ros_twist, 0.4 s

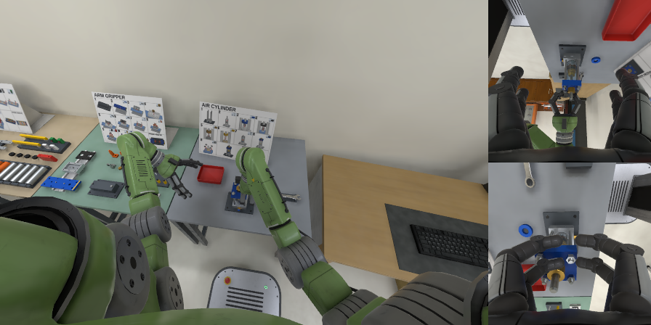R 436 40 150, 0 0 -100, -100 0 0, 15, tips 18 -16 130, 18 15 130, -18 16 131, -18 -16 130. L 450 281 201, 0 -65 -76, 100 0 0, 126, tips 18 74 147, 18 -74 147, -18 -74 147, -18 74 147. Base. Camera 106 13 847, 58 8 -81, 14 -99 0

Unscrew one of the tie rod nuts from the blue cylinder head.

right_twist: {linear: {x: -0.020, y: 0.005, z: 0.001}, angular: {x: -0.01, y: -0.01, z: -1.15}}
right_gripper: {position: 0.015}
right_thumb: {thumb_x: 0.000, thumb_y: 0.000, thumb_z: 0.000}
right_index: {index_x: 0.000, index_y: 0.000, index_z: 0.000}
right_middle: {middle_x: 0.000, middle_y: -0.001, middle_z: -0.002}
right_ring: {ring_x: 0.000, ring_y: 0.000, ring_z: 0.000}
left_twist: {linear: {x: 0.000, y: 0.000, z: 0.000}, angular: {x: 0.00, y: 0.00, z: 0.00}}
left_gripper: {position: 0.126}
left_thumb: {thumb_x: 0.000, thumb_y: 0.000, thumb_z: 0.000}
left_index: {index_x: 0.000, index_y: 0.000, index_z: 0.000}
left_middle: {middle_x: 0.000, middle_y: 0.000, middle_z: 0.000}
left_ring: {ring_x: 0.000, ring_y: 0.000, ring_z: 0.000}
cmd_vel: {linear: {x: 0.000, y: 0.000}, angular: {z: 0.000}}
